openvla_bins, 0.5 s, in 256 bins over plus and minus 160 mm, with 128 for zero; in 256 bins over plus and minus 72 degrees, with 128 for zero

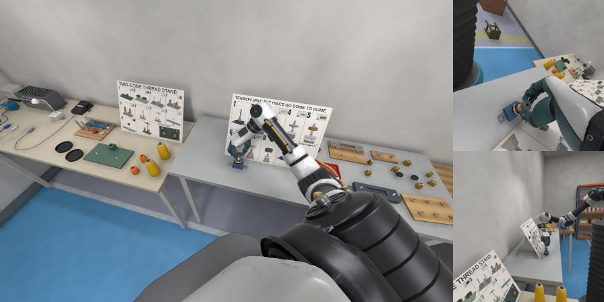R 57 13 764, 0 64 77, -96 21 -18, 18, tips 16 30 124, 24 62 125, 6 63 126, -10 43 56, -22 41 51. Base. Head -32 50. Camera 688, 0 -64 -77

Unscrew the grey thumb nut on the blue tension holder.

128 128 128 128 128 128 119 128 113 129 129 142 129 128 140 129 128 127 131 128 127 130 128 128 128 128 128
